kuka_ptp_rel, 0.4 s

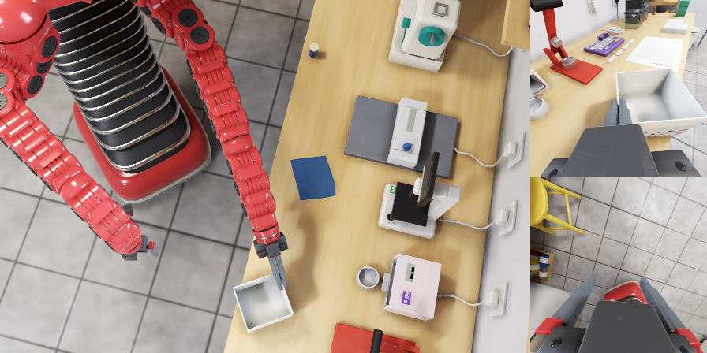R joints 59 32 -37 1 6 -32 47, 648 -203 42, 0 0 -100, -52 -85 0, 80. L joints 16 28 -13 -1 0 -8 -3, 931 87 83, 82 -17 -54, -20 -98 0, 2. Torso joints 569. Camera 1081 -95 1657, -26 18 -95, 52 86 2

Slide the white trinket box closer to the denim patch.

R: PTP_REL {A1 0.12, A2 0.03, A3 -0.05, A4 0.17, A5 0.10, A6 -0.22, A7 0.07}
L: PTP_REL {A1 13.05, A2 -0.08, A3 -7.54, A4 -0.03, A5 -5.60, A6 -0.15, A7 4.99}
L: GRIP(0.0)
SET_torso({t1 -3.0})
